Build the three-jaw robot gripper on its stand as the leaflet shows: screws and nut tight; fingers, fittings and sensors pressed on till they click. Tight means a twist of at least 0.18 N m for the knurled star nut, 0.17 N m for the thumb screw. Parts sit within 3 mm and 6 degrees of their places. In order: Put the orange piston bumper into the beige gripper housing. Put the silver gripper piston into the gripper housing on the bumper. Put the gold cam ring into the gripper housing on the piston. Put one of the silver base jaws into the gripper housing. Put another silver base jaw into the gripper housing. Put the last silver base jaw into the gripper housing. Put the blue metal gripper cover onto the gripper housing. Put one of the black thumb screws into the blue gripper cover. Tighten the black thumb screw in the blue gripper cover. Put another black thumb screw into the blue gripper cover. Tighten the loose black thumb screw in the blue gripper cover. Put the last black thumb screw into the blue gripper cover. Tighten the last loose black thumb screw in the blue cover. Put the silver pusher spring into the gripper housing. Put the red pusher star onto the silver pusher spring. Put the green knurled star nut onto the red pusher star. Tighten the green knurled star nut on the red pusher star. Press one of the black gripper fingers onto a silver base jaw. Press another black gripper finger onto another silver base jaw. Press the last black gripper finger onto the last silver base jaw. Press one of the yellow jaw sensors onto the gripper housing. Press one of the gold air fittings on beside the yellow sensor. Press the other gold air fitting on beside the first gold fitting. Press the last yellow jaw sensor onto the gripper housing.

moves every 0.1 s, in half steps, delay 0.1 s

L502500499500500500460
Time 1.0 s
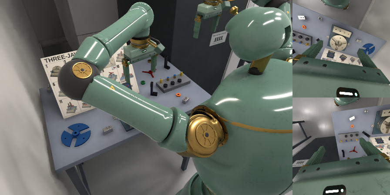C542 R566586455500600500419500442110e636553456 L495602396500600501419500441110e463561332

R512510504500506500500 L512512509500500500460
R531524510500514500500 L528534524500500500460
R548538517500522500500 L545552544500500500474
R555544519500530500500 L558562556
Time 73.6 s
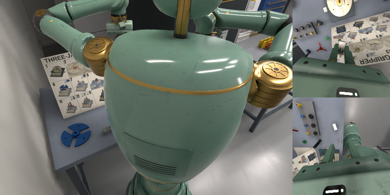C542 R554611421500600500569500427043e625561407 L471603451500600500400500498019e403563429

R499536498e503536509 L500536500498500501500e500538506
R499534498e503534509 L499530498e502534506
R501532497e501534510 L501530497e500534506
R502530499e501534510 L501530497e500534506
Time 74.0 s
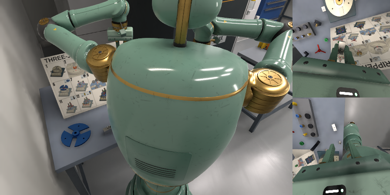C542 R554619421500600499568500427043e626568409 L471611451500600499400500498019e403572430

R500530500e502532512 L500530500e499534504
R500536500e501538515 L500536500e499540504
R499542498e502544516 L499540498e498548507
R499540498e502542516 L499538498e498550507
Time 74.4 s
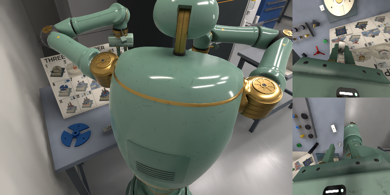C542 R555627421500600499568500427043e626576412 L471619451500600499400500498019e403579431

R499530498502500499500e502536516 L499530498e501544508
R499518496e500526513 L501518496502500499500e500532506
Re499506504
hold
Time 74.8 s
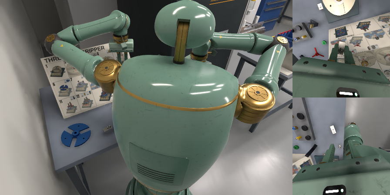C542 R554632421500600500569500427043e626584415 L471624451500600500400500498019e403589433

L499498498
R502502499
hold
L506498500
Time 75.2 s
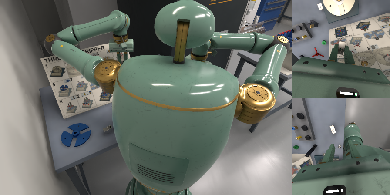C542 R554632420500600500568500427043e626583415 L471624451500600500400500498019e403589433

L528488507500498500500
L555478517500496500500
L577470526500494500500
L588466528502492499500
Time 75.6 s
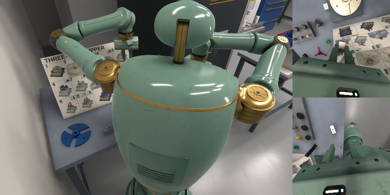C542 R554632420500600500568500427043e626583415 L478621453500600500400500496019e408586439

L586466527502492499500
L578470523502492499500
L560476519
L543482513
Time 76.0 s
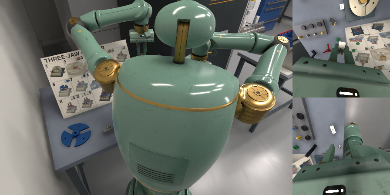C542 R554632420500600500568500427043e626583415 L496615458499600500400499490019e424577451

L522490507499498498500
hold
hold
hold
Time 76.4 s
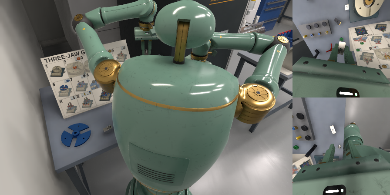C542 R554632420500600500568500427043e626583415 L500613460500600500401500489019e429575453

B500500501
B501496509
B502490524
B503483540
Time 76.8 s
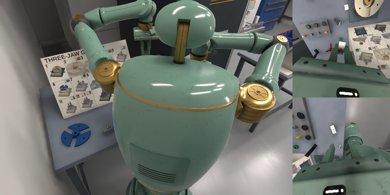C542 R554632421500600500570500428043e626583416 L499613460500600500401500488019e429575452

B505477553
B506473562
B507471569
B507470571
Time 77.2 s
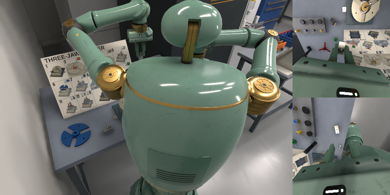C542 R552632425500600500581500441043e625583430 L492613454500600500404500472019e424575438

B507472567
B506475560
B505479549
B503485535
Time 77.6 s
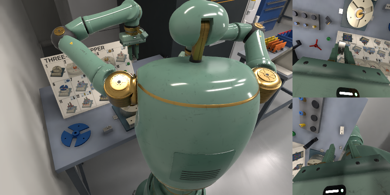C542 R549632430500600500590500457043e619583449 L484613447500600500411500454019e421575417

B501492519
B500495511
B499493517
B497487531
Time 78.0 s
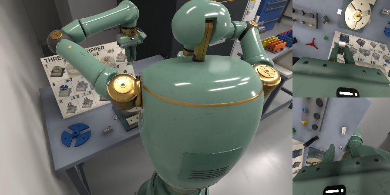C542 R548632431500600500593500463043e616583456 L482613444500600500414500449019e420575409

B495481546
B495476558
B494473566
B494471571
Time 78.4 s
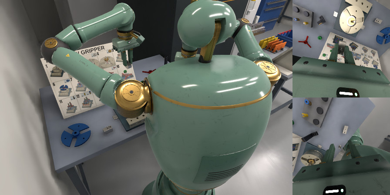C542 R545632430500600500597500476043e610583464 L478613434500600500422500437019e422575393

L501498497501500502500 B494470571
B495472566
B495477557
B496482545
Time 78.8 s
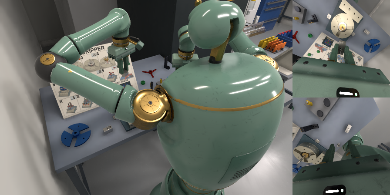C542 R542632429500600500600500496043e598583474 L475613418499600500437500423019e428575366

B497487530
L500498500 B498494515
B497496510
B494493520
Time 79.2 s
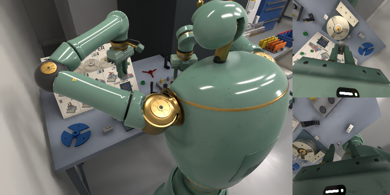C542 R540632428500600500600500504043e591583478 L475613412499600500443500418019e433575355

B491488536
B487483550
B484479560
B483477568
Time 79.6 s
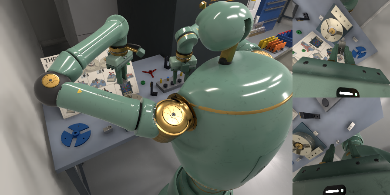C542 R539632423500600500599500516043e585583479 L475613400500600500453500412019e440575341

B483476571
B483476568
B484478562
B486482553
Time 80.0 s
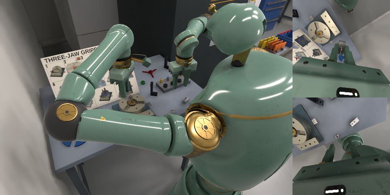C542 R538632415500600500593500536043e572583479 L480613379499600500472500404019e457575314

B489487540
B494492524
hold
hold
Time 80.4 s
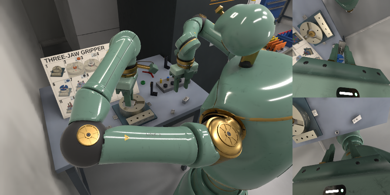C542 R538632410500600500589500545043e564583478 L485613369499600500482500402019e471575300

hold
hold
hold
hold
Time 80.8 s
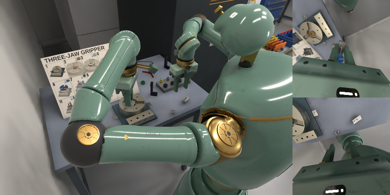C542 R538632411500600500589500545043e564583478 L485613370499600500482500402019e471575300

L497504529499508498500
L492510562499520496500
L488516593497534492500
L486520611497546491500
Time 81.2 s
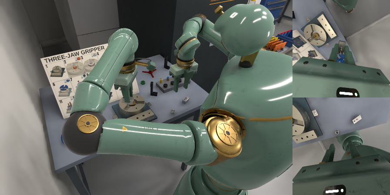C542 R538632411500600500589500545043e564583478 L483615378502600499472499404019e469575307

L486522617497554491500
L487524619497556491500e508538631
L488528617495554491500e521540633
L487538613493554492500e535542630
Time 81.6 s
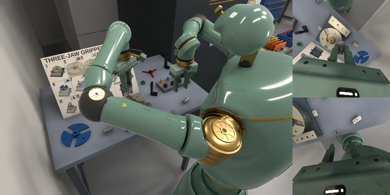C542 R538632411500600500589500545043e564583478 L480619403509599492438499422019e469581333

L488558598494552494500e541544617
L490578575494548494500e541554594
L494590542497530497500
L499592515500512500500
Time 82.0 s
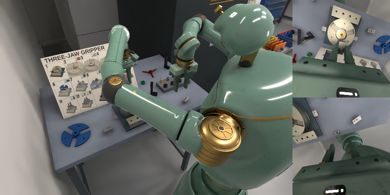C542 R538632411500600500589500545043e564583478 L478633422510598483414500448019e477590358

L500576500501504502500
L501552497
L502526499
hold
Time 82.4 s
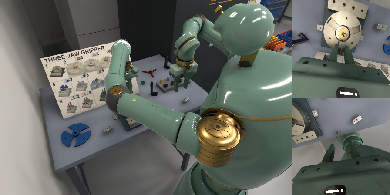C542 R538632411500600500589500545043e564583478 L477648423509598483413499451019e478602360

hold
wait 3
L501496497
hold
hold
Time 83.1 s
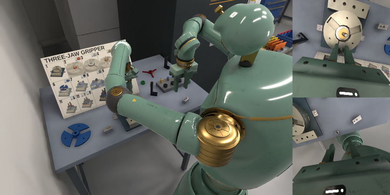C542 R538632411500600500589500545043e564583478 L477648423509598483413499451019e478602360

hold
L502504499
L504512499500502500500
L504512499
L502510499
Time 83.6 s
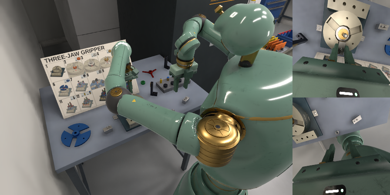C542 R538632411500600500589500545043e564583478 L478649423509598483413499451019e478603360

L500508500
L502506499
L502502499
hold
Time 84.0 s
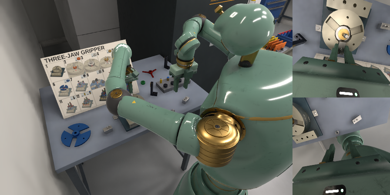C542 R538632411500600500589500545043e564583478 L478651423509598483413499451019e478605360

hold
L500500500
L500504500
L500506500
L500504500
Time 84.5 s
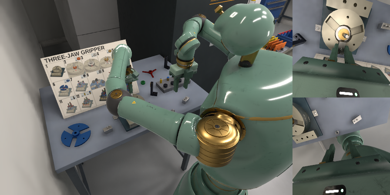C542 R538632411500600500589500545043e564583478 L478652423509598483413500451019e478605360

hold
L502500499
hold
hold
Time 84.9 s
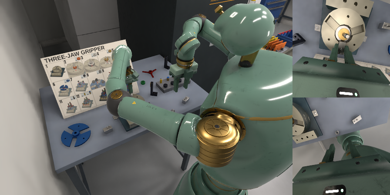C542 R538632411500600500589500545043e564583478 L478653423509598483413499451019e478606360

L502498499500500500514
L502498499500500500513
hold
hold
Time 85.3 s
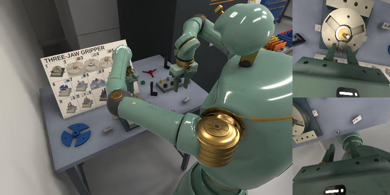C542 R538632411500600500589500545043e564583478 L478653423509598483413499451032e478606360

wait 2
R496498531 L500468500
R488498563 L499434496500504500500
R483496591 L493410486503522501500
R481496602 L481408464505546502500
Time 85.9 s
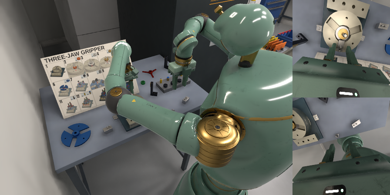C542 R537632417500600500589500545043e569583482 L478646422509598483412500452032e478601360

R478494607 L464438432509568501500e462464428
R476496608 L450478407511584500500e452492394
R476496608 L446510396509592497500e456522382
R477494610 L446526396509594497500e466542380
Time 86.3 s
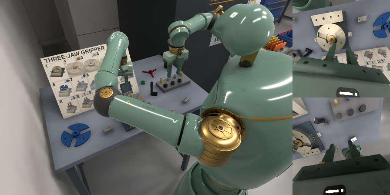C542 R532632440500600499589500545043e585583490 L471634410500599487400499496032e470594345

R478494612 L452540398509594495500
R477496610 L455550403508594493500e491572391
R478496605 L465562423506584492500e504574416
R479496598501500502500 L474570443504568494500
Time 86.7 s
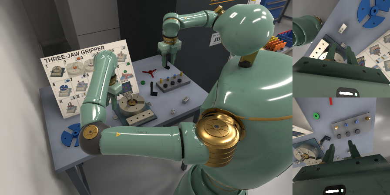C542 R528631464500600499589500545043e594582492 L460641389497600497421500561032e465606321

R485496579 L487564469503542497500
R489498555 L496550489501520497500
R493498528 L501526497
L502508499
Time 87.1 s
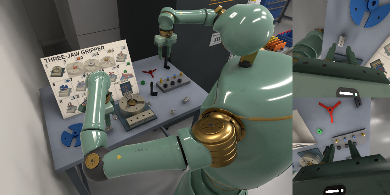C542 R524631481500600499589500545043e596582493 L456654381500600500446500584032e468619312

hold
hold
hold
hold
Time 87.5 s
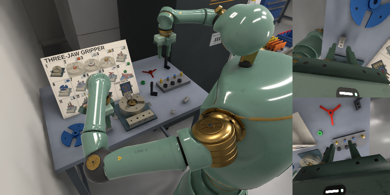C542 R524631482500600500589500545043e596582492 L456655381500600500446500584032e468620312

hold
R500500500
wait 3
L499510498
L497520499
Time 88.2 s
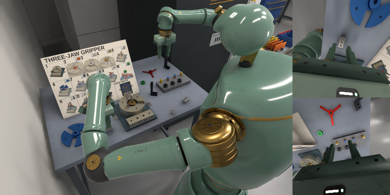C542 R524631482500600500589500545043e596582492 L456656381500600500446500584032e468620312

L497526499
L499528498
L499528498
L500526500
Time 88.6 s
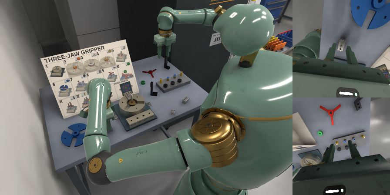C542 R524631482500600500589500545043e596582492 L455662381500600500446500584032e469624312

L502520499
L502514499
hold
hold
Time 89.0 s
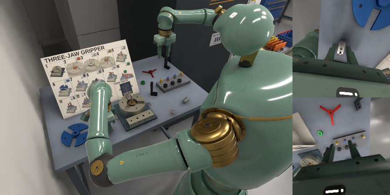C542 R524631482500600500589500545043e596582492 L455666381500600500446500584032e471627312

L502500499
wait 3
L500498500500502500468
hold
L502500499500500500500
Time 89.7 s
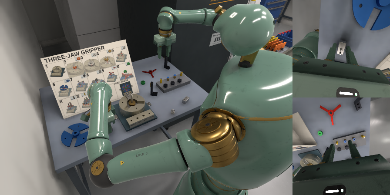C542 R524631482500600500589500545043e596582492 L455666381500600500446500584019e471627312

hold
L502494499e501504502
L500486500
L500476500
L500466500
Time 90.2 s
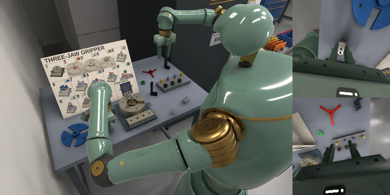C542 R524631482500600500589500545043e595582492 L455665381500600500447500584019e471627312

L500458500
L502458499
L501468497
hold
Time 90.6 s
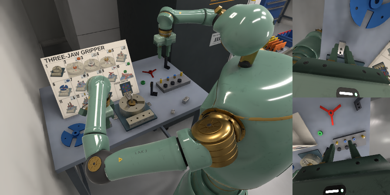C542 R524631482500600500589500545043e596582492 L455657381500600500447500585019e469622312

L500494500
hold
hold
L526478495500504500500
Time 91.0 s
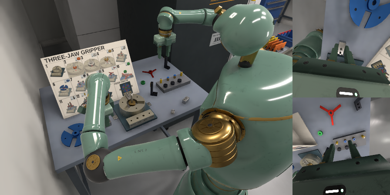C542 R524631482500600500589500545043e595582492 L455655381500600500447500585019e468620312

L551456495500512500500
L573442502500520500500
L585438513499526498500
L588442526499528498500
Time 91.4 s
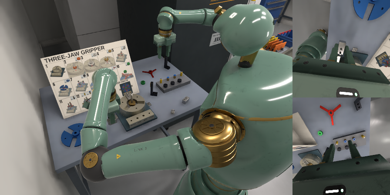C542 R524631482500600500589500545043e595582492 L464648381499600500454499589019e467614311

L587448542499530498500
L583460560500530500500
L575472575500530500500
L561490589502530499500
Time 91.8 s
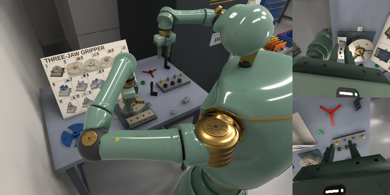C542 R524631482500600500589500545043e595582492 L483638389499600500474500596019e465605322

L544508595502528499500
L524532587502526499500e525522582
L511548573502524499500e526538561
L502552542502516499500
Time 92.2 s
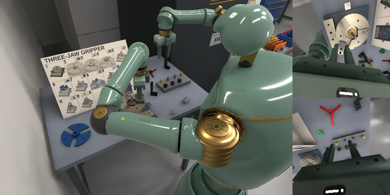C542 R524631482500600500589500545043e595582492 L492639408500600499494501600019e469605343

L500546517
L499526503
L502508499
L502498499501500502500
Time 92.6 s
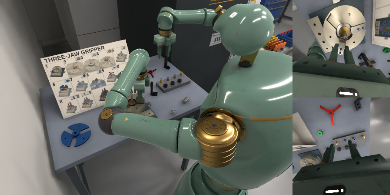C542 R524631482500600500589500545043e595582492 L492649414500600500501500600019e472613347

hold
L499498498
L497502499
L496504501
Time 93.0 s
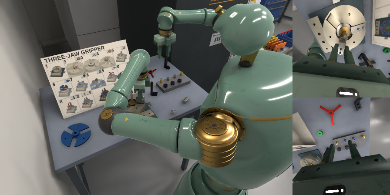C542 R524631482500600500589500545043e596582492 L493649414499600500501500600019e472613347

L498506501
L500506500
L502506499
L502506499
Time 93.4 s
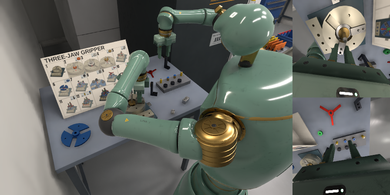C542 R524631482500600500589500545043e596582492 L492650414500600500501500600019e473615347

hold
hold
hold
L501502497
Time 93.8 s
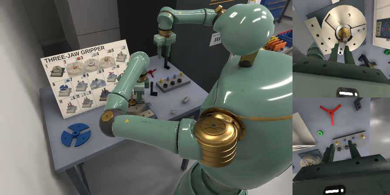C542 R524631482500600500589500545043e596582492 L492651414500600500501500600019e473615347

L502508499
L502508499
L502506499
hold
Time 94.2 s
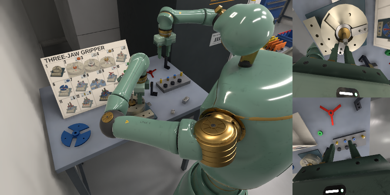C542 R524631482500600500589500545043e596582492 L492653414500600500501500600019e473617347

hold
hold
L502500499500500500514
L502500499500500500513
hold
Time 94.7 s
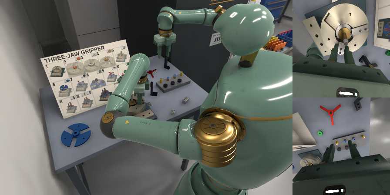C542 R524631482500600500589500545043e596582492 L492654414500600500501500600019e473617346

hold
hold
hold
hold
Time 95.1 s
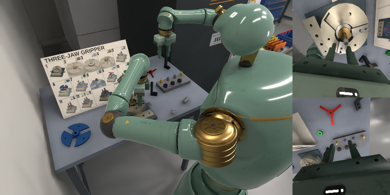C542 R524631482500600500589500545043e596582492 L492654414500600500501500600032e473617346

hold
L504468501
L512440504500496500500
L545440514500484500500
L578460523500472500500e514452546
